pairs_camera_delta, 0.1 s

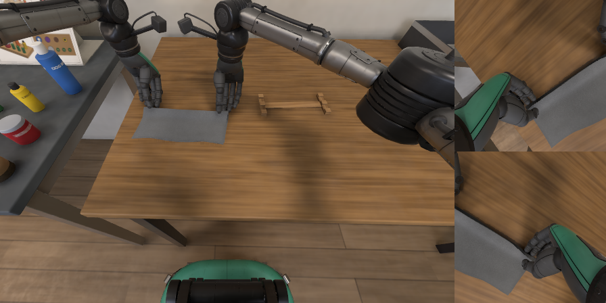R -22 -125 522, -12 94 32, 3 -31 95, 14, tips 15 33 124, 21 62 125, 4 62 125, -13 62 122, -28 64 109. L -218 -142 534, 0 95 31, -13 31 -94, 14, tips 15 -32 124, 21 -61 125, 4 -62 125, -12 -62 122, -28 -64 110. Base. Head 0 43. Camera 392, 0 -56 -83

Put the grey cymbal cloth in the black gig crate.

R: position x=+2 y=-9 z=+5 rotation rx=+0.5 ry=+0.0 rz=+0.0 grip=+1 index index_x=+0 index_y=+0 index_z=+0 middle middle_x=+0 middle_y=+0 middle_z=+0 ring ring_x=+0 ring_y=+0 ring_z=+0 little little_x=+0 little_y=+0 little_z=+0 | L: position x=+2 y=-10 z=+4 rotation rx=+0.0 ry=+0.0 rz=+0.1 grip=-1 thumb thumb_x=+0 thumb_y=+0 thumb_z=+0 index index_x=+0 index_y=+0 index_z=+0 middle middle_x=+0 middle_y=-1 middle_z=+0 ring ring_x=+0 ring_y=+0 ring_z=+0 little little_x=+0 little_y=+0 little_z=+0 | base forward=+0 left=+0 turn_left=+0.0
